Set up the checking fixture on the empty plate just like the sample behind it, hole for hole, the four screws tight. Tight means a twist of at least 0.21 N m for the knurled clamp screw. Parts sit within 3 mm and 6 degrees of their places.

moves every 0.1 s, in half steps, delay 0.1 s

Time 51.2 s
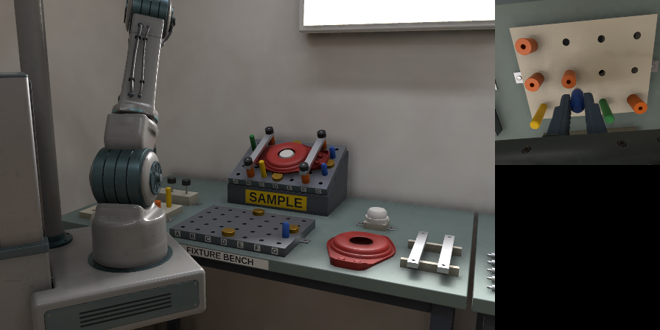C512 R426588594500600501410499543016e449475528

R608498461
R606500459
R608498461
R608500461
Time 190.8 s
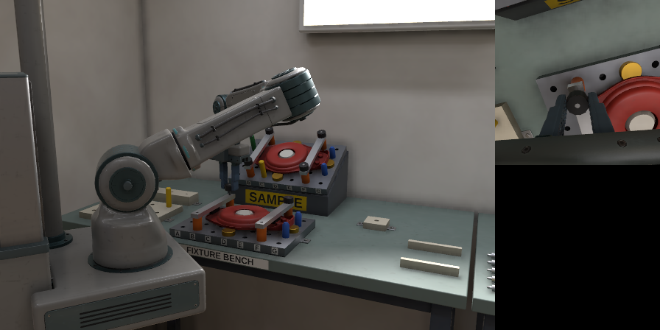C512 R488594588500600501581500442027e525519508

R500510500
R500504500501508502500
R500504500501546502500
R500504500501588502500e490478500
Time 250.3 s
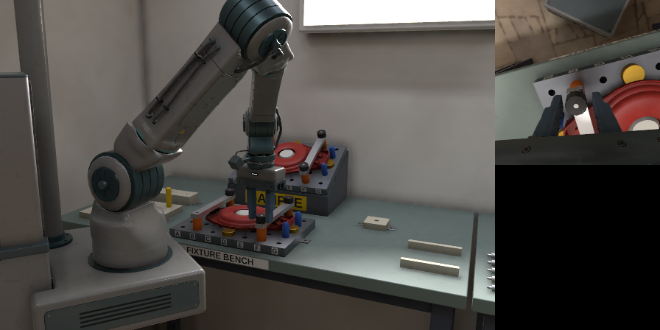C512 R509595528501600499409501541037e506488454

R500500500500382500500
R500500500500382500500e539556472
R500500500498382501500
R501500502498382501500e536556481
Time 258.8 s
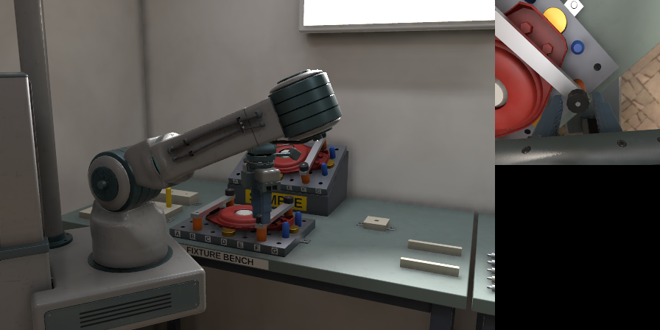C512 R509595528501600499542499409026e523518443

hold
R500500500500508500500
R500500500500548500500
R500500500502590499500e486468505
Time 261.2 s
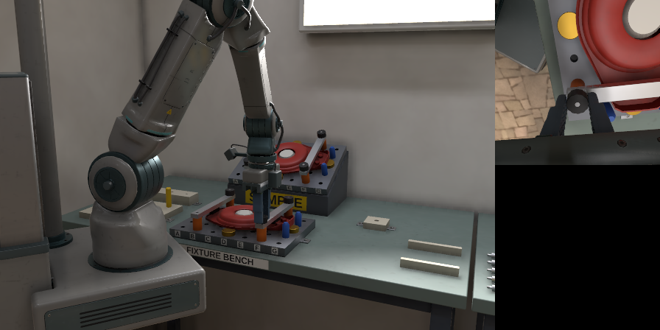C512 R510595528501600500571500570026e487471473

R496500501500618500500
R496500501502618499500e469486532
R496500501502618499500
R496500498500612500500e464486539
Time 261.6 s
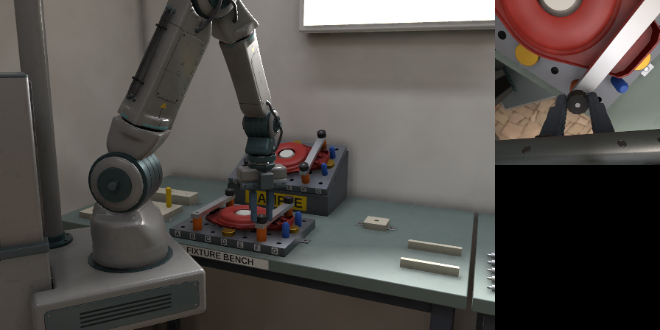C512 R510595529501600500600499496028e481468480

R495498496500572500500
R494498499499530498500
R496498501
hold
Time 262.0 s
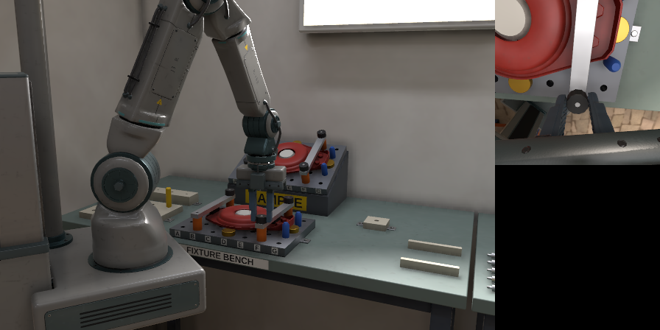C512 R510595528501600500596499473026e477467484

R496498501498504501500
R496498501500528500500e486496515
R496498501500550500500e476494528
R496498501500542500500
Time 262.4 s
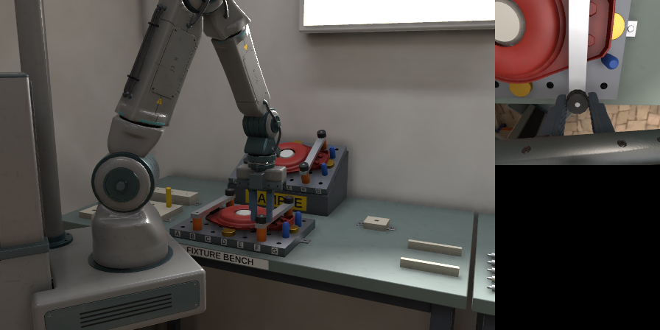C512 R510595528501600500590499457028e475466486

hold
hold
hold
R496500498500500500511
hold
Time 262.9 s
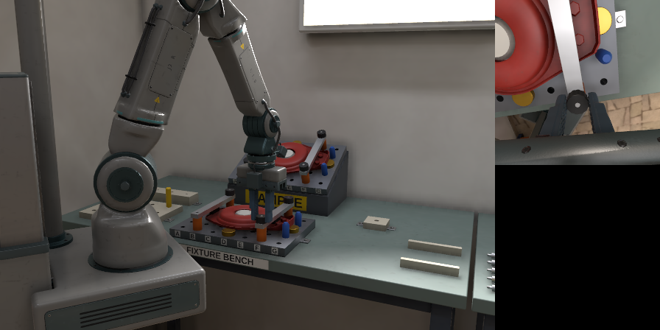C512 R510595528501600500586499449036e474466487

hold
R498500501
R498496501
R500490500e488496504
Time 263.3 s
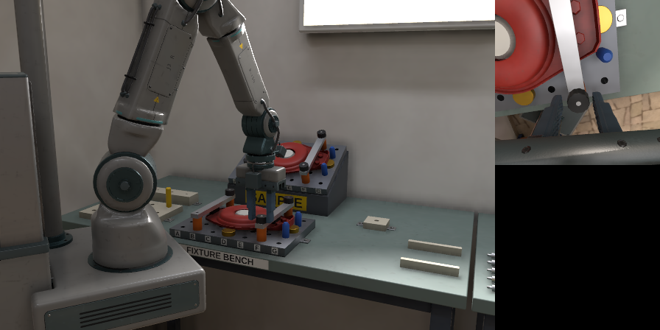C512 R509595528501600500586499449038e473466487

R500482500e478494504
R500472500e469490498
R492468509501492502500
R479472525501478502500
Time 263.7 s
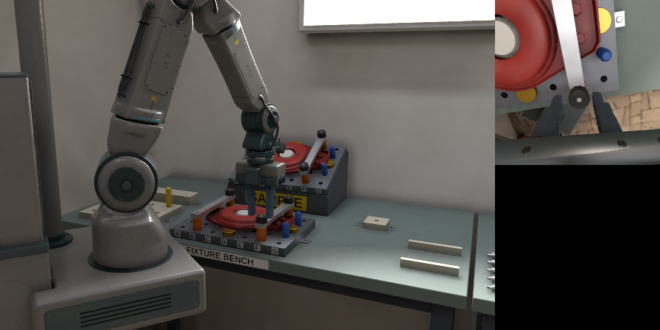C512 R509590528501600500586499450038e468464487

R459480550498460501500
R440486571500444500500
R428490585500434500504
R425492590500428500500
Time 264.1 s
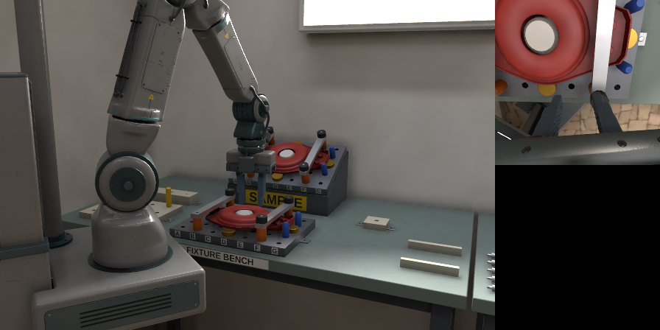C512 R500586540501600500598499479038e465464490

R424494593500428500500
R424496593501428502500
R424498593501428502500
R424498593501428502500e533522548
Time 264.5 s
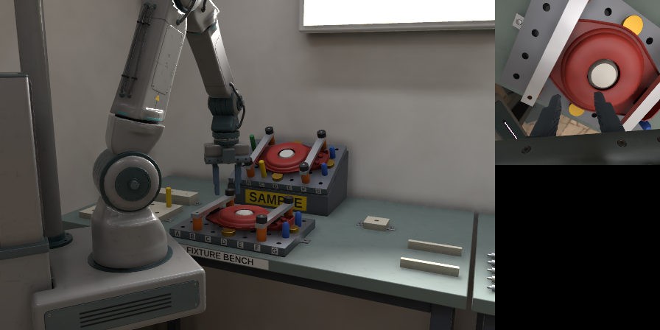C512 R482585561501600500594499535042e468466498

R423498594501428502500e535526554
R424498593501428502500e532530561
R424500593501428502500e528534569
R424500593500428500500e526540573
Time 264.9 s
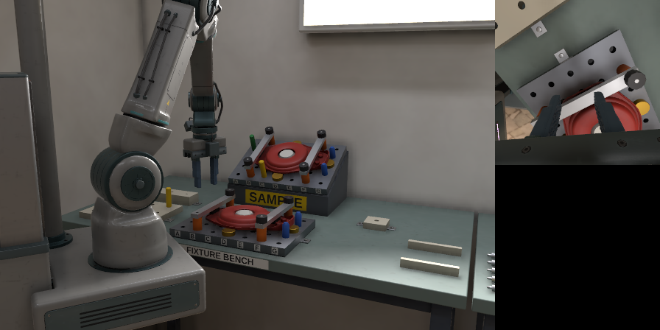C512 R469585578500600501569499573042e475472510

R424500593502428499500e520546577
R423500591503428500500e514550579
R421500592501430502500e507554584
R424502593500430500500e499560587
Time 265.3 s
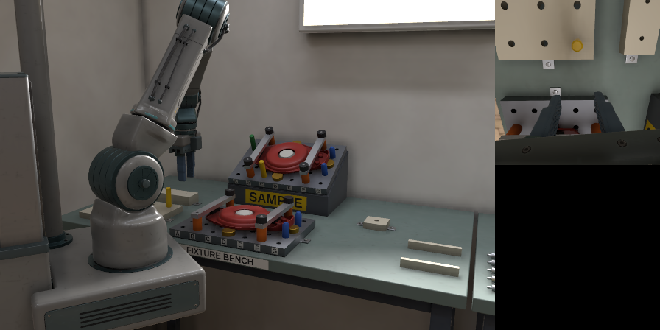C512 R453585597500600501524499597042e478482526

R423504594500428500500e491564586
R423504591500428500500e483568585
R423504591500428500500e471572583
R424506593502428499500e460576581
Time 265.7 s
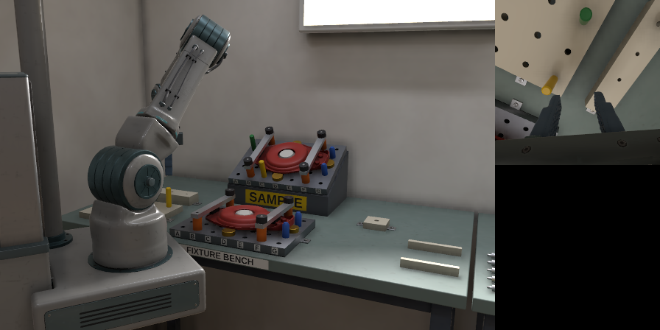C512 R437586616500600500474500597042e475496545

R424508593503430500500e451578578
R425510590503432500500e440580574
R434514578500438500500e434578563
R444518566500448500500e438570550
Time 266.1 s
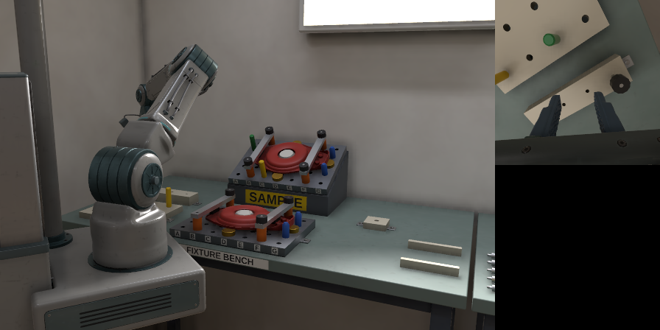C512 R422588634500600500431500572042e463513560

R461520546502462499500
R481520524503478500500
R493516510503490500500
hold
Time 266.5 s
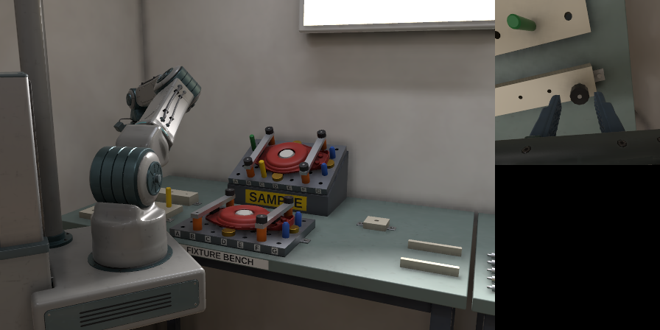C512 R415592642500600500416500554042e457520565

hold
hold
hold
R500512500
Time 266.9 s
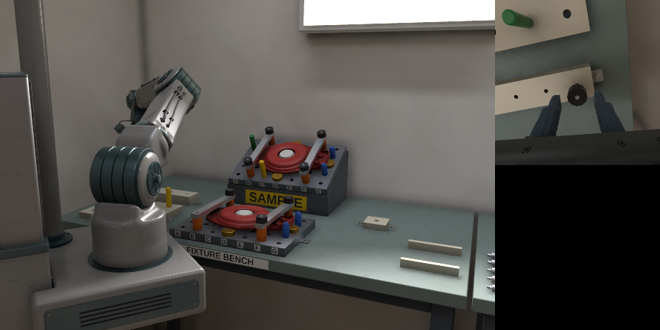C512 R415592643500600501416499554042e457520565

R500522500
R502526499
R502522499
R500514500
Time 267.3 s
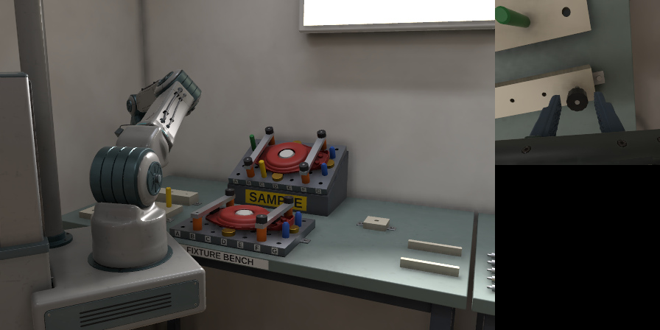C512 R415597642500600501416499554042e457522565

R500506500499500498460
R500500500500500500460
R499498498500500500460
hold
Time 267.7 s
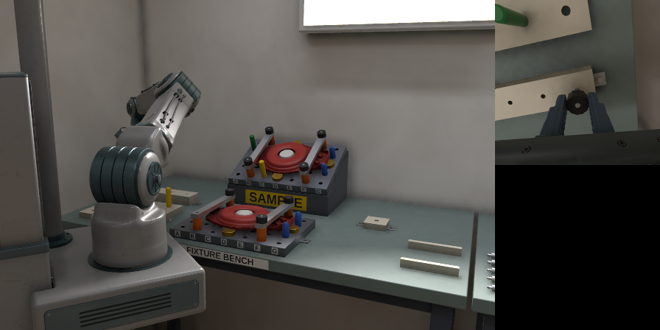C512 R415598643500600501416500554027e457522566

R500498500
R502492499
R502482499
R500466500
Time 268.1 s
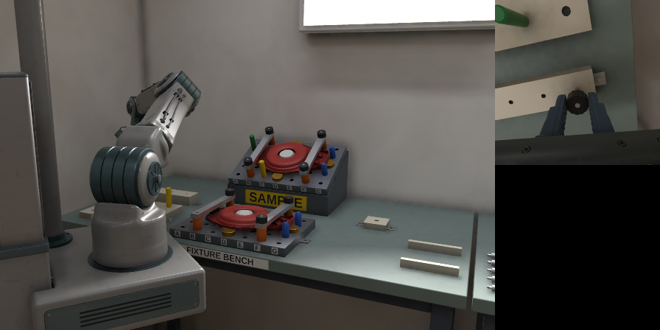C512 R415595642500600501416500554027e457522565

R500456500
R500444500
R502436496500496500500e500478490
R512434476500476500500e523466481
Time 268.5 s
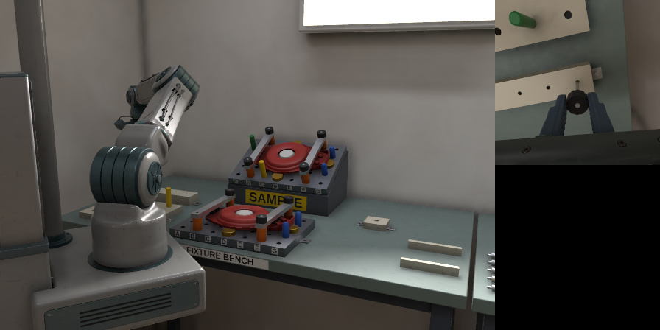C512 R415584642500600501414500552027e456517564

R526438454500450500500e550452466
R544450428500426500500e576440452
R553464409499412498500e592442440
R557478399497406500500e598450434
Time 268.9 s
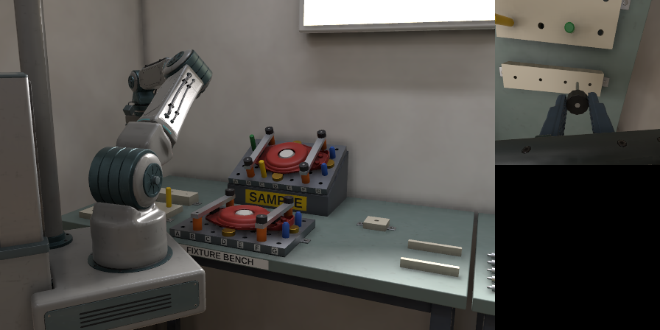C512 R424575627500600501400500501027e470506554

R558484396497406500500e595460430
R560490396497404500500e593470427
R560494396497404500500e589480425
R559498395497404500500e588490423
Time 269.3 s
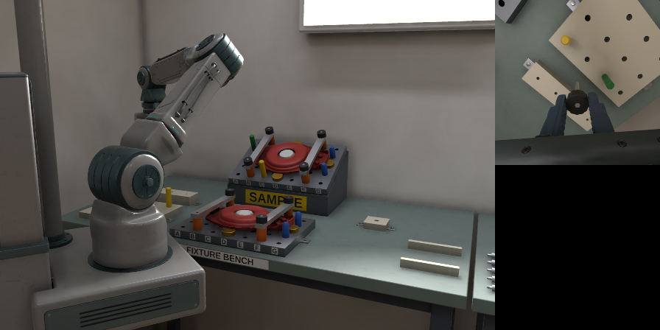C512 R436573606500600501421501439027e488499539

R558498396498404501500e586498422
R559500397498404501500e586506422
R560500396497404500500e585518420
R560502396497404500500e583528417
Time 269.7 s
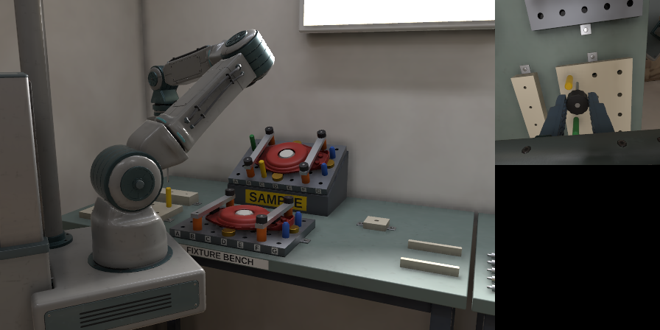C512 R446572588500600501469501405027e506500522

R559502397497402500500e582536413
R559504397498402501500e579546412
R559506397500404500500e575558410
R558508400500408500500e569566408
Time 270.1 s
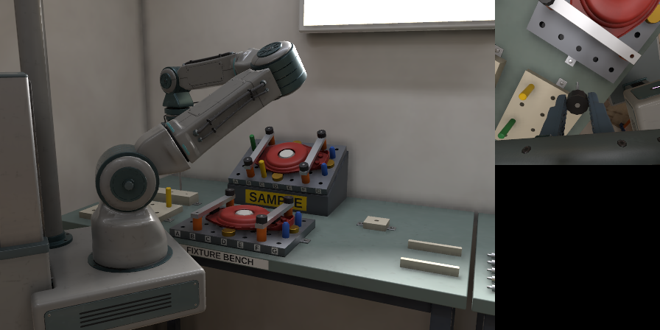C512 R458573567499600501536501407027e521509504

R555510405497412500500e559568412
R545512420497424500500e547566426
R536516437498438501500
R522520462498462501500
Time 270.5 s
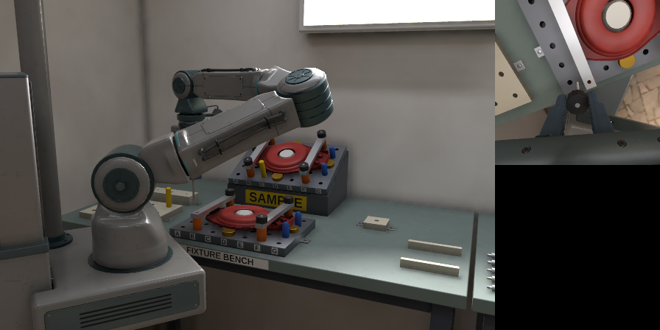C512 R467575550499600500579501439027e531522488

R510522483500482500500
hold
hold
R500500500
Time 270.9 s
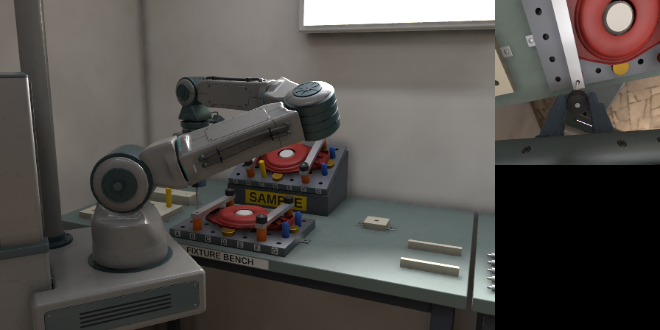C512 R468578548499600500584501445027e532525486

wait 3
R499504498499500498500
R500510497
R499512498
R500512500
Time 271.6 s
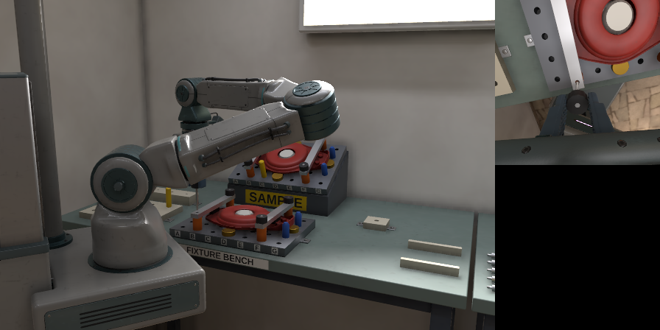C512 R468580548500600500584500445027e532525486

R500512500
R502514499
R502512499
R500512500
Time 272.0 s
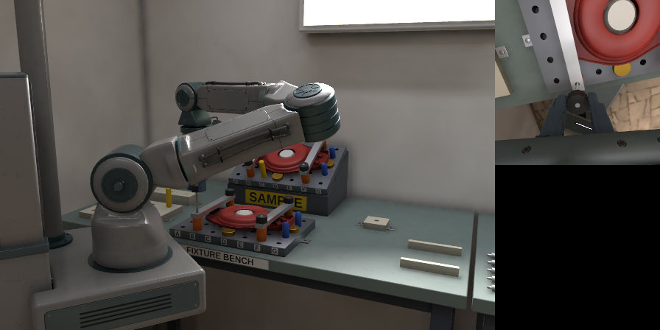C512 R469582547500600500584500445027e533526486

R500512500
R500510500
R500506500
hold
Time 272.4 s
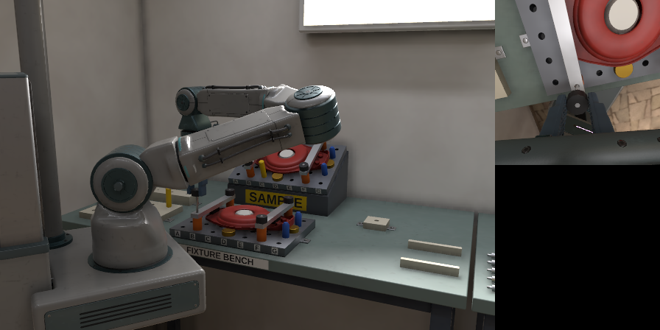C512 R469585547500600500583500445027e533527487

hold
hold
R500514500
R500530500e506520505
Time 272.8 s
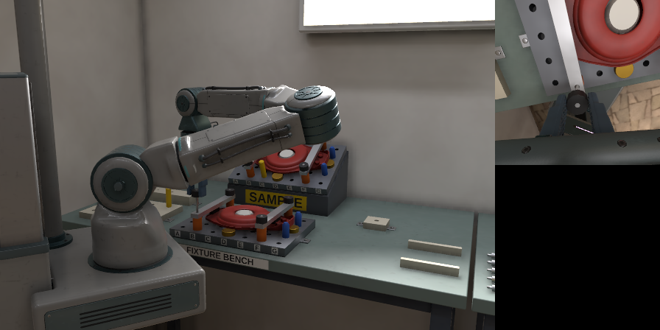C512 R468586547500600500583500445027e533527487

R500540500
R500540500
R500532500
R500522500
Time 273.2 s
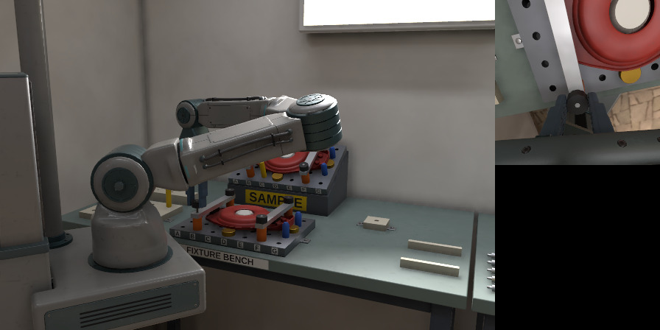C512 R468594548500600500584500445027e534532488

hold
R500504500502508499500
R500504500502546499500e499488496
R500504500501588502500
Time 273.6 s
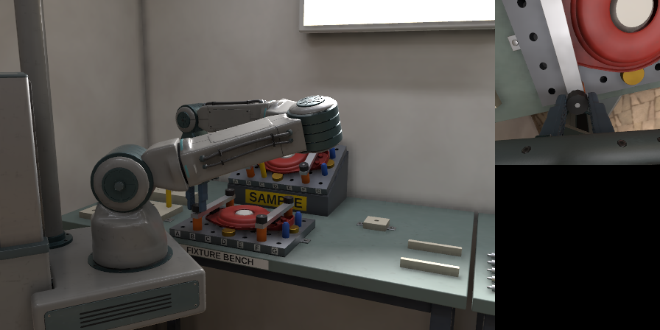C512 R468595548500600500571500429027e534531488

R500504500501614502500e488464494
R500502500500620500500
R500502500500620500500e485454493
R502502499500620500500
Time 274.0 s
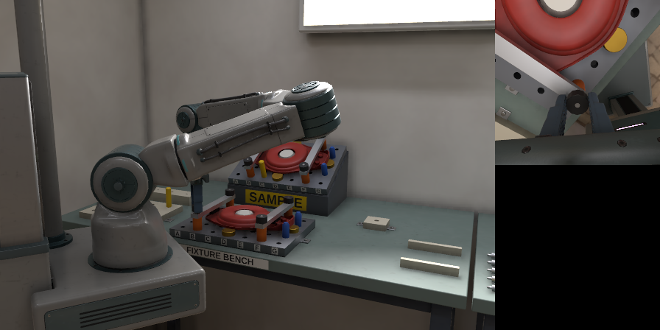C512 R468595548500600500506500400027e532522487

R502502499500620500500e481452494
R502502499500620500500
R500502497500620500500e476452495
R500502497500620500500
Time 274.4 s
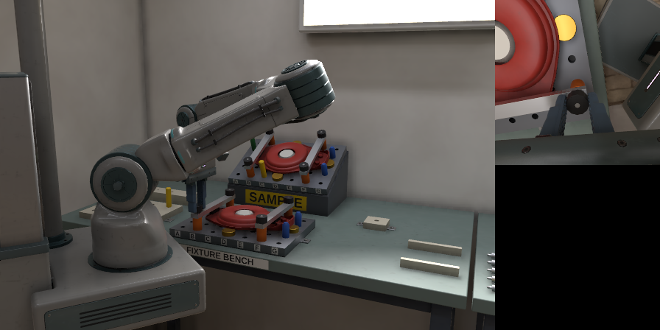C512 R469595548500600500423500436027e527512485

R500502497500620500500e470448497
R500502497500620500500
R500502497500620500500e464446499
R500502497500620500500
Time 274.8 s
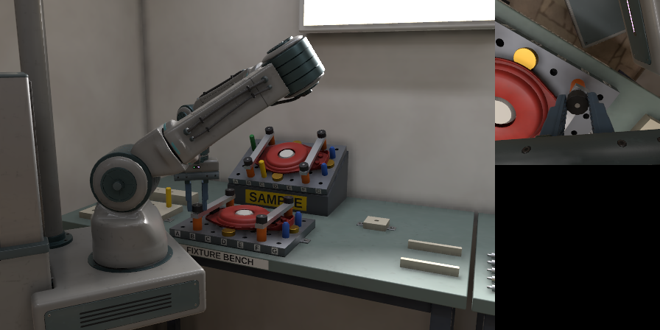C512 R469595548500600500400500504027e521501485

R499502498500620500500e457444502
R499502498500620500500
R498502497500620500500e448444506
R498502497500618500500
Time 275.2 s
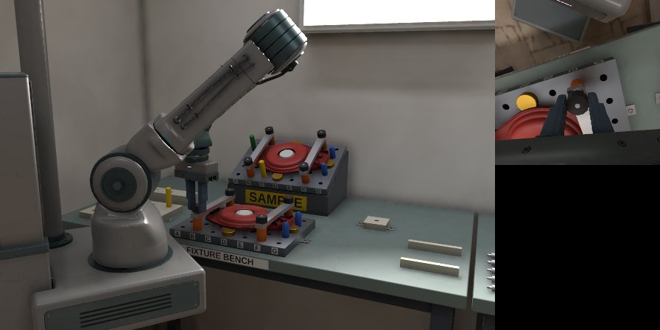C512 R469595548500600501445500584026e511489485

R498502497500618500500e439446508
R498502497500620500500
R498502497500620500500e432450512
R498502497500620500500
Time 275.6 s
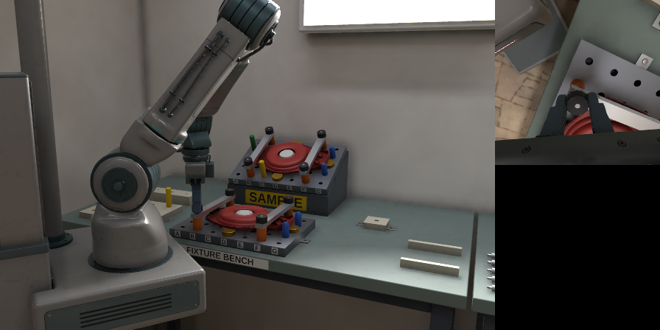C512 R469595548500600501515499599026e498478487

R498502497498618501500e415450520
R496502495497616500500e388446527
R499502496499596498500e391454528
R499502496499572498500e417470521
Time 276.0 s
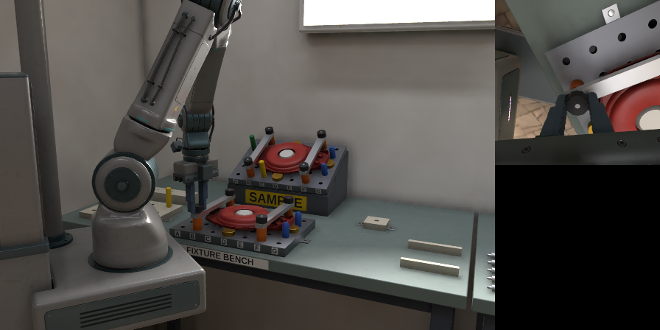C512 R469595548500600500580500560026e479468491

R499502496500540500500
hold
hold
R498502497500500500512
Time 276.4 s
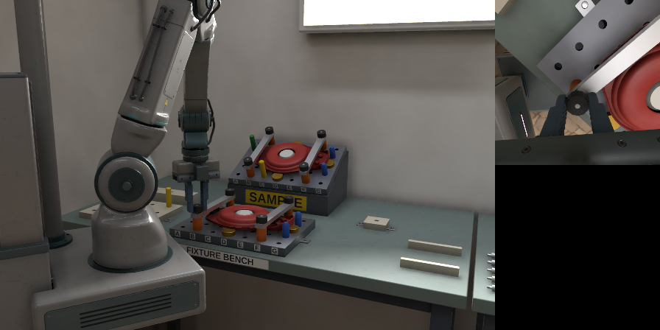C512 R469595548500600501589500545026e473467493

hold
hold
hold
R500500500498492501500e497498502
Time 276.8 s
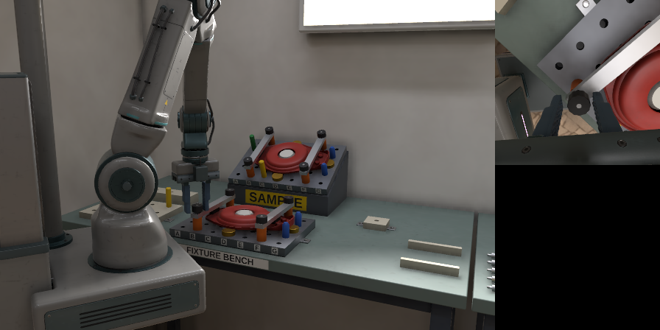C512 R468595548500600501589500545038e473467493

R500500500498452501500e500498503
R500500500500410500500
R500500500500386500500e539512489
R502500499500382500500
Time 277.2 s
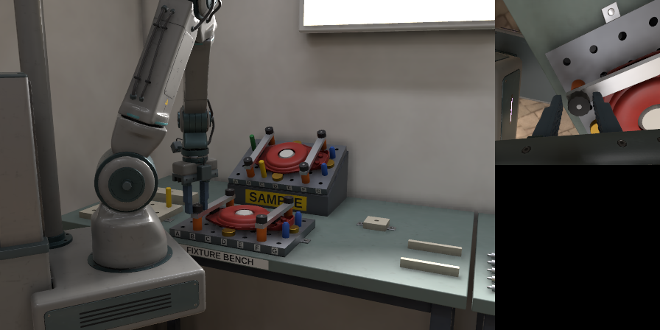C512 R468595548500600500546500589038e476468492

R502500499500382500500e563524484
R500500500500382500500
R500500500498382501500e571534485
R500500500498382501500e574540486
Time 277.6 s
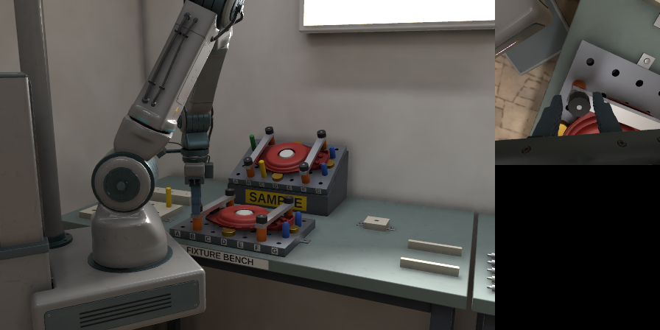C512 R469595547500600500475500597038e489473489

R500500500500382500500
R500500500500382500500e571548488
R500500500500382500500
R501500502500382500500e568558492
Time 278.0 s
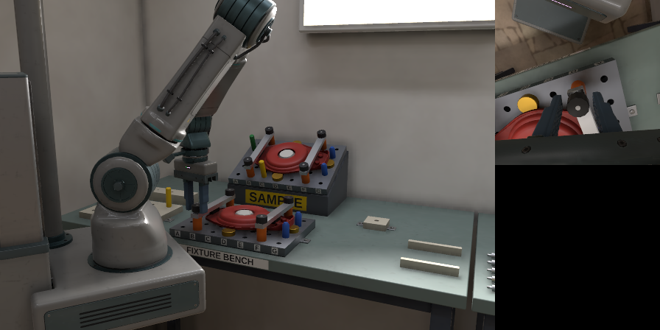C512 R468595548500600500411500546038e503483486

R500500500500382500500
R500500500500382500500e559560496
R500500500499382498500
R500500500499382498500e548560502
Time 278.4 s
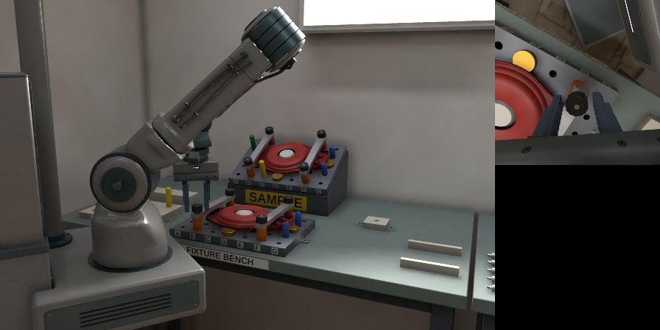C512 R469595547500600500406500465038e515494485

R498500501498382501500
R500500500498382501500
R502500499500382500500e534554502
R500500500500382500500
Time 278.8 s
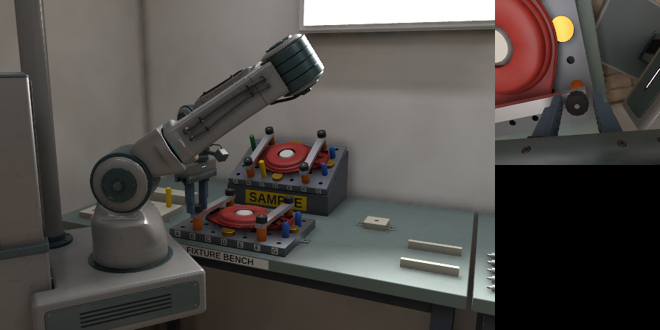C512 R469595547500600500473500404038e524506485

R500500500500382500500e530556508
R500500500500380500500
R498500501500380500500e523554508
R500500500499386498500
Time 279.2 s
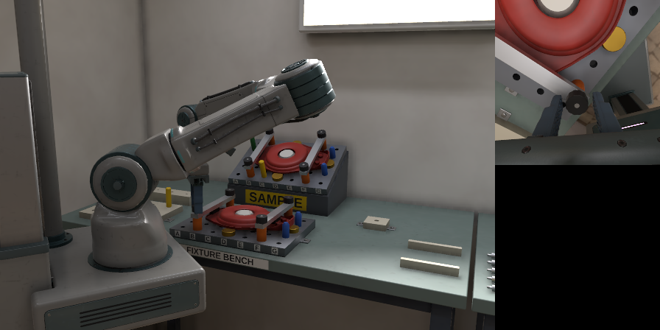C512 R469595547500600500545500410038e529517486

R500500500499406498500e517544510
R500500500500430500500
R500500500500462500500
R500500500500486500500
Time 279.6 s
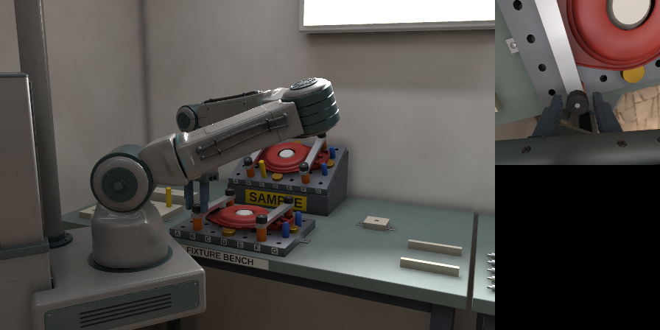C512 R469595548500600500583500445038e532524487

hold
R500500500500500500462
hold
hold
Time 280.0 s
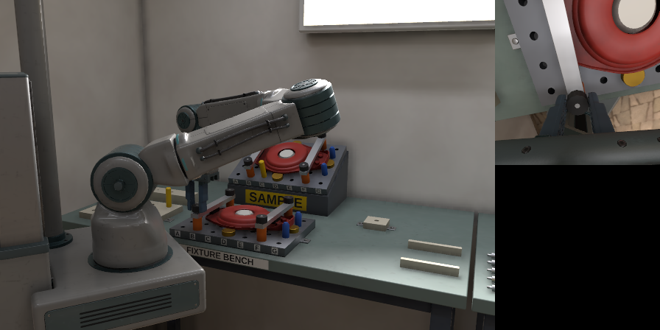C512 R469595548500600500584500445026e532523487

hold
R500500500500508500500
R500500500500546500500
R500500500500590500500e487462492
R500500500502614499500
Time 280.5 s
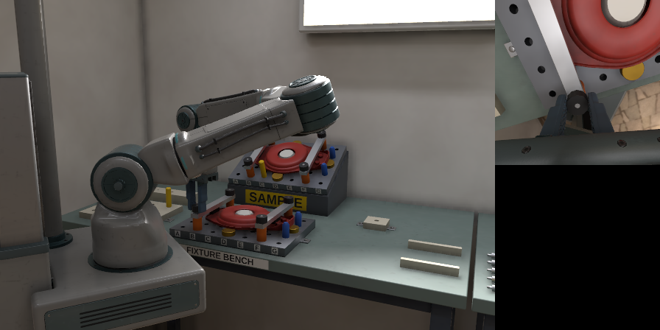C512 R469595548500600500555500416026e530519486

R500500500502618499500e480452493
R500500500502618499500
R499500498501618502500
R499500498500620500500e471446494
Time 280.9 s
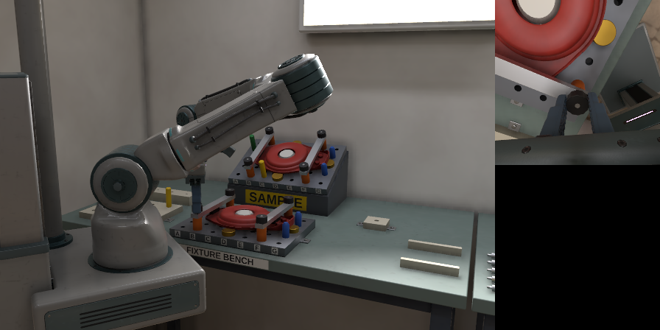C512 R469595548500600500485500401026e525509485

R500500497500620500500
R500500497500618500500e466448498
R500500497500618500500
R500500497500618500500e457444502
